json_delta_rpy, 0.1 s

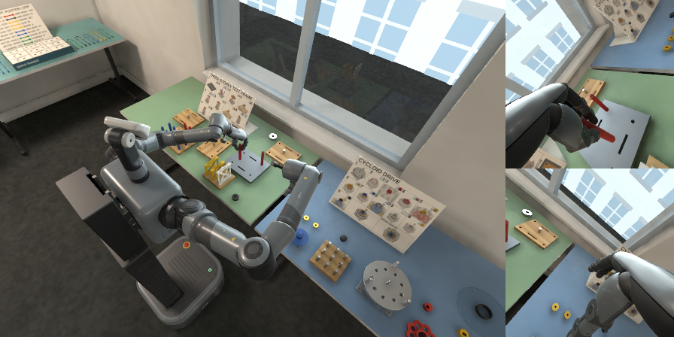R 539 -360 305, 0 0 -100, 100 0 0, 96, tips 17 -13 122, 29 106 123, 6 107 125, -18 107 121. L 578 33 202, 1 0 -100, -88 48 -1, 7, tips 17 -33 123, 24 -56 125, 6 -57 125, -13 -42 57. Base. Camera -97 -644 1207, 48 41 -78, 68 -73 3

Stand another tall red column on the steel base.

{"left": {"position": {"x": 2.0, "y": -21.1, "z": -10.4}, "grip": 0.00}}
